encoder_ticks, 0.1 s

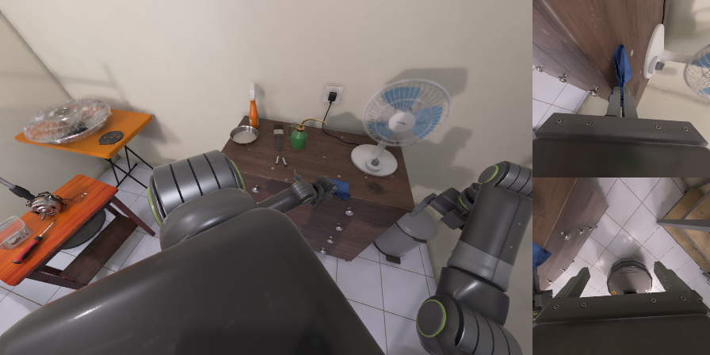R joints 58 -20 60 -5 -115 26, 598 44 979, 0 0 -100, 0 -100 0, 110. L joints -3 18 101 11 -37 99, 551 344 837, 86 3 -50, 50 4 87, 3. Torso joints 762. Camera 92 71 1468, 30 56 -77, 88 -48 0
2703,1826,2727,1987,744,2343,110,2008,2249,3194,2174,1627,3173,3,762

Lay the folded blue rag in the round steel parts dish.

2702,1826,2727,1987,744,2343,110,2046,2248,3277,2099,1471,3278,0,762
